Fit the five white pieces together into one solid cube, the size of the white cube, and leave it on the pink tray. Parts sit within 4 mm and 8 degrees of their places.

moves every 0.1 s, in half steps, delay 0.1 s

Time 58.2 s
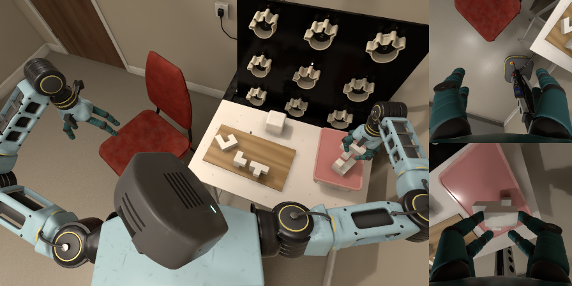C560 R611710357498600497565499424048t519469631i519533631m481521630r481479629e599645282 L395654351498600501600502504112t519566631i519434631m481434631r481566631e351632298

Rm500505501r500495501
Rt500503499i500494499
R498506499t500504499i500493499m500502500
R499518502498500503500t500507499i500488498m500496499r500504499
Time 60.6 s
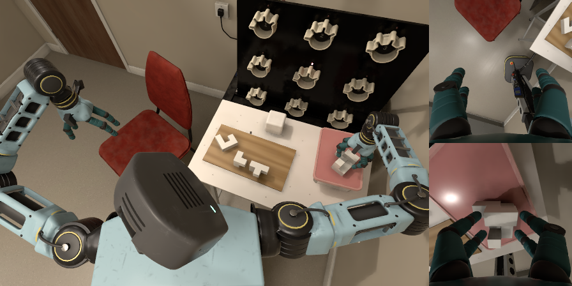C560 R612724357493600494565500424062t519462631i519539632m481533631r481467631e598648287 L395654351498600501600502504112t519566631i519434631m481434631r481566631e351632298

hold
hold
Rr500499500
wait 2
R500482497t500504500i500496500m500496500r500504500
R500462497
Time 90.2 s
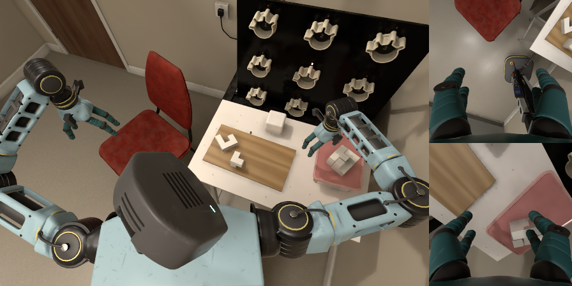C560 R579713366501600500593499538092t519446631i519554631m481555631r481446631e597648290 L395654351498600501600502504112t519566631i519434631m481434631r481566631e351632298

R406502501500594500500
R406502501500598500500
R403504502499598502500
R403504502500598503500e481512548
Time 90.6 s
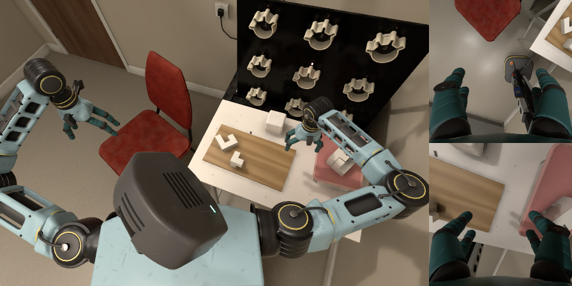C560 R563714367501600500599499483092t519446631i519554631m481555631r481446631e596650296 L395654351498600501600502504112t519566631i519434631m481434631r481566631e351632298

R405504503500600500500e478510551
R405502503500600500500
R405500503500600500500
R405500503502598501500
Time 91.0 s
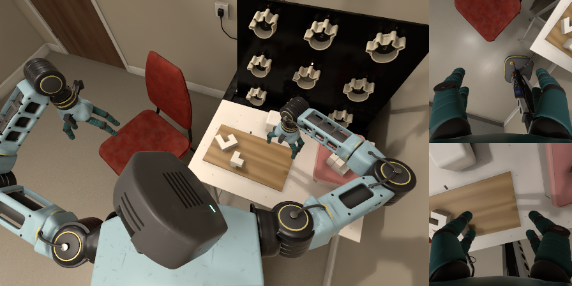C560 R547715368501600499572499430092t519446631i519554631m481555631r481446631e592652305 L395654351498600501600502504112t519566631i519434631m481434631r481566631e351632298

R405500503502598501500
R405500503500596503500
R406500504499592502500
R406500504499584502500
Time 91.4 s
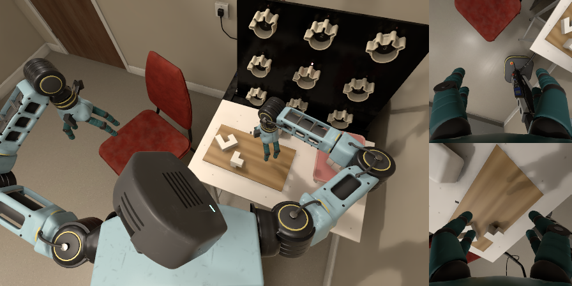C560 R531715369500600499520499402092t519446631i519554631m481555631r481446631e586656315 L395654351498600501600502504112t519566631i519434631m481434631r481566631e351632298

R406502504500574500500
R408506502502560501500
R410512502502548501500
R419520501502534501500
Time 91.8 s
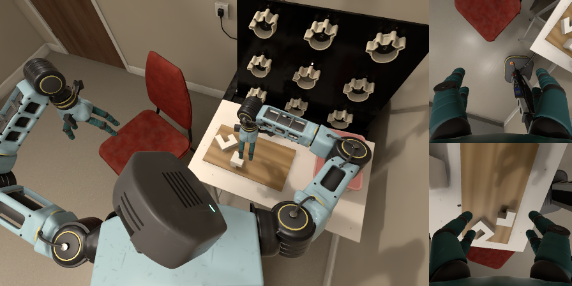C560 R515715369500600499473499404092t519446631i519554631m481555631r481446631e576659325 L395654351498600501600502504112t519566631i519434631m481434631r481566631e351632298

R432526501502522501500e449514534
R452534501
R472534501
R487524500
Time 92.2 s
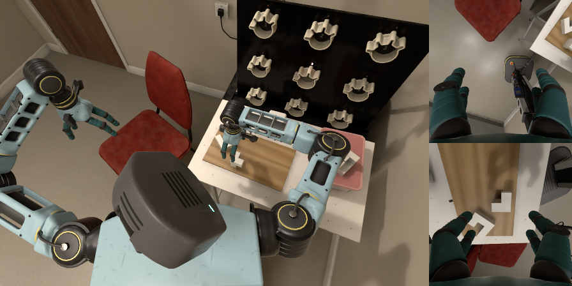C560 R502720369500600499458499409092t519446631i519554631m481555631r481446631e567662331 L395654351498600501600502504112t519566631i519434631m481434631r481566631e351632298

R496512499
hold
hold
hold
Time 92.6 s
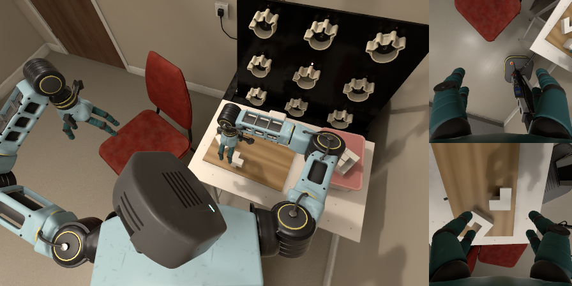C560 R500723370499600500458499409092t519446631i519554631m481555631r481446631e565664332 L395654351498600501600502504112t519566631i519434631m481434631r481566631e351632298

hold
hold
R502498497
R504498498
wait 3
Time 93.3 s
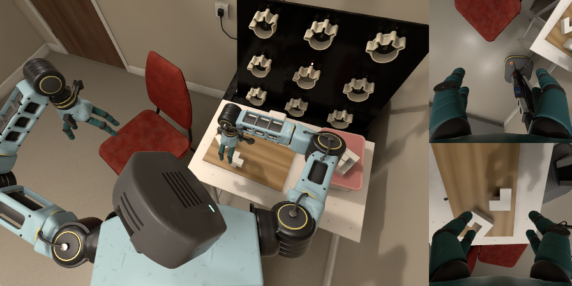C560 R500723370499600500458499409092t519446631i519554631m481555631r481446631e565664331 L395654351498600501600502504112t519566631i519434631m481434631r481566631e351632298

R501512498500502500500t500510500i500490500m500489500r500510500
R502528501t500508500i500487501m500487501r500513501
R502548501t500503500i500497500m500497500r500503500
R500560500499502502500t500503499i500497499m500496499r500503499
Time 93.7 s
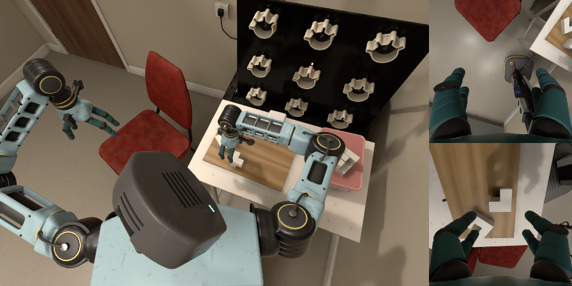C560 R500725370499600499457499410079t519453631i519548632m481548632r481452632e565664331 L395654351498600501600502504112t519566631i519434631m481434631r481566631e351632298

R500562497t500509499i500488499m500487499r500512499
R501556496500500500500t500524498i500466495m500466495r500534495
R501546496t500505500i500493500m500493500r500507500
R502536497t500493500i500509500m500509500r500491500
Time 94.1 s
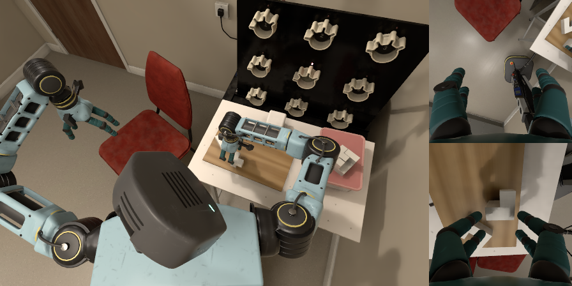C560 R500737370499600498456498410045t519467630i519529631m481528630r481471630e564669331 L395654351498600501600502504112t519566631i519434631m481434631r481566631e351632298

R501524498t500486501i500519501
Ri500516500
Rt500497500i500506500
hold
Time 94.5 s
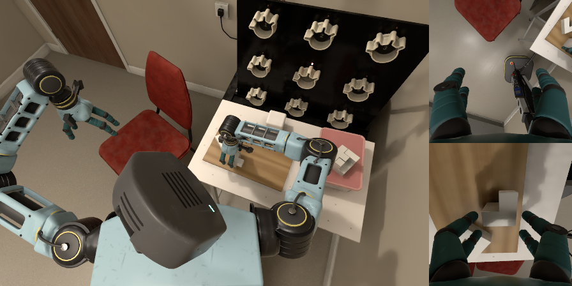C560 R500741370499600499457498410071t519456631i519543631m481542631r481458631e563671330 L395654351498600501600502504112t519566631i519434631m481434631r481566631e351632298

Ri500499500
Rt500506500i500494500m500494500r500506500
Rt500512500i500488500m500488500r500512500
Rt500512500i500488500m500488500r500512500
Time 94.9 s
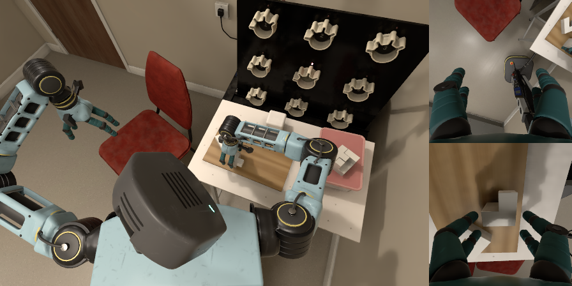C560 R500741370499600499457499410069t519458631i519543631m481541631r481458631e563671330 L395654351498600501600502504112t519566631i519434631m481434631r481566631e351632298

Rt500511500i500488500m500490500r500511500
Rt500509499i500486498m500486498r500514498
Rt500520494i500469490m500469490r500531490
Rt500529489i500456481m500459481r500541481
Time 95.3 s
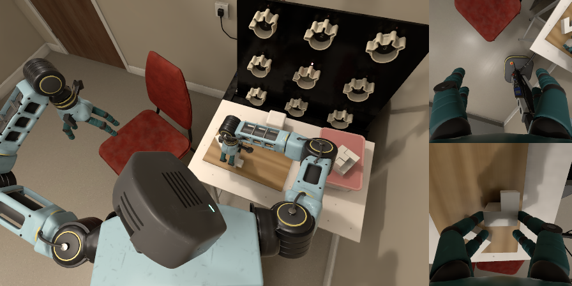C560 R500741370499600499457499410048t519468631i519533631m481527630r481473631e563671330 L395654351498600501600502504112t519566631i519434631m481434631r481566631e351632298

Rt500524492i500464486m500474488r500526488
Rt500516496i500473492m500498500r500501500
Rt500510498i500481495m500509504r500491504
Rt500507499i500486497m500513505r500487505
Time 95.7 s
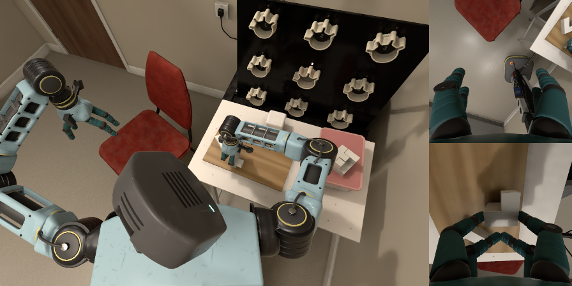C560 R500741370499600499457499410046t519470630i519532631m481506624r481493624e563671330 L395654351498600501600502504112t519566631i519434631m481434631r481566631e351632298

Rt500504500i500490498m500515505r500485505
R501496498t500503500i500493499m500513504r500487504
R501482498t500502500i500495499m500510502r500489502
R503464500t500502500i500496500m500508502
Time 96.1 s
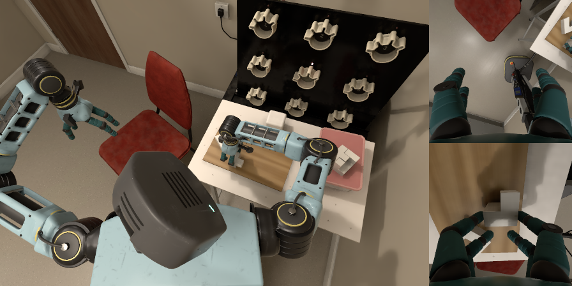C560 R500741370499600499457499410048t519468631i519533631m481521629r481478630e563671330 L395654351498600501600502504112t519566631i519434631m481434631r481566631e351632298

R500440500t500503500i500495500m500503501r500497501
R500426500t500507499i500490498m500497499r500504499
R501428498t500511498i500483497m500489497r500511498
R502442497t500512498i500482496m500488497r500512497
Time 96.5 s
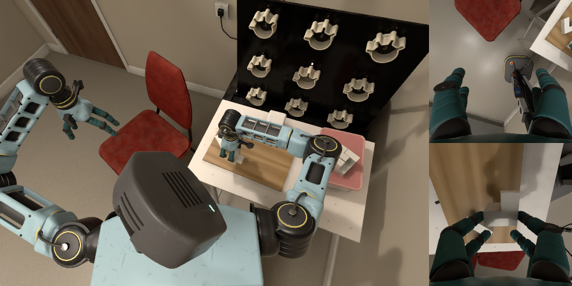C560 R500730370499600499457499410048t519468631i519533631m481524630r481475630e564667331 L395654351498600501600502504112t519566631i519434631m481434631r481566631e351632298

R502466497t500513498i500481496m500490498r500510498
R501484498t500510498i500484497m500498500r500502500
Rt500508499i500488498m500504501r500496501
R501498498t500506499i500490499m500508502r500492502
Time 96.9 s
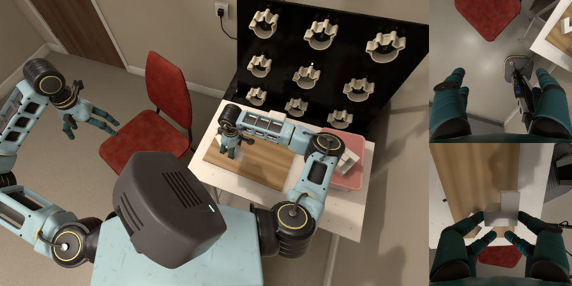C560 R501725370499600499457499410047t519469631i519532631m481515628r481485628e565665331 L395654351498600501600502504112t519566631i519434631m481434631r481566631e351632298

Rt500505500i500492499m500508502r500492502
R501496498t500504500i500494499m500507502r500492502
R502484497t500503500m500506501
R504466498500498500500i500495500r500496501
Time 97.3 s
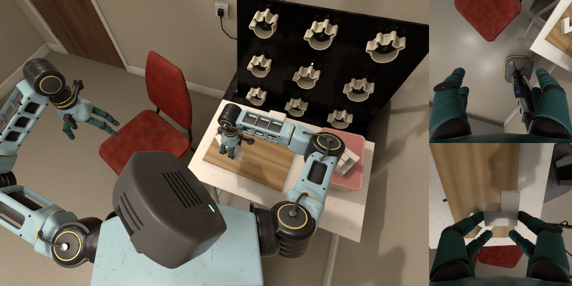C560 R501724370499600499457499410048t519469631i519533631m481523630r481476630e565665331 L395654351498600501600502504112t519566631i519434631m481434631r481566631e351632298

R511446496500492500500
R522434494500486500500t500505499i500491499m500499500r500501500
R546428490500474500500t500507499i500488498m500495499r500504499
R569430485500462500500i500487498m500494499r500506499
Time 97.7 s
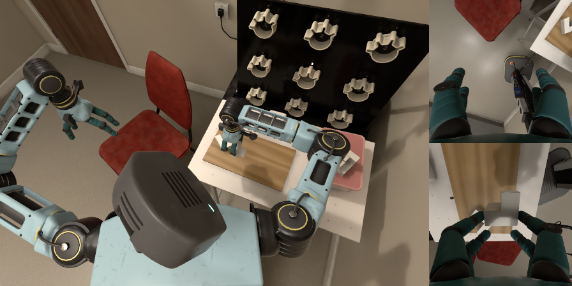C560 R503715370499600499462499408048t519469631i519533632m481525630r481474631e567661331 L395654351498600501600502504112t519566631i519434631m481434631r481566631e351632298

R591446479498450499500i500488498m500496499r500504499
R604462476498438499500t500506499i500490498m500499500r500500499
R609480473498426499500t500505499i500492498m500503500r500497500
R610490471498414499500t500504500i500493499m500504501r500496501
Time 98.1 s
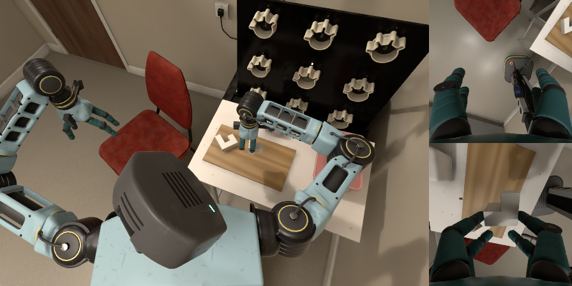C560 R518706367499600499492499400048t519469631i519533631m481521630r481478630e578656324 L395654351498600501600502504112t519566631i519434631m481434631r481566631e351632298

R610496471498408499500i500494499m500504501r500496501
R609496473498404499500r500498501
R609496475498404499500t500505499i500492499m500500501r500500499
R607496476498404499500m500499500r500501500
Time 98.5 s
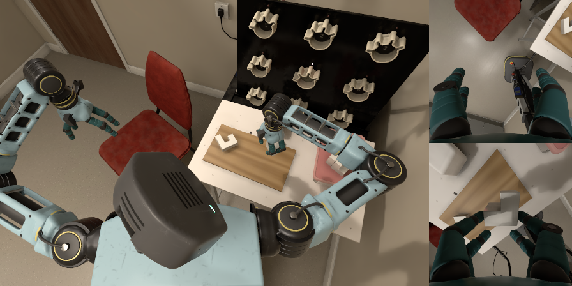C560 R535705363500600499540499408048t519469632i519533631m481525630r481475631e590652309 L395654351498600501600502504112t519566631i519434631m481434631r481566631e351632298

R607494476501404498500m500499500
R607494476501402498500i500493499
R608494477501402498500
R609494475500402497500
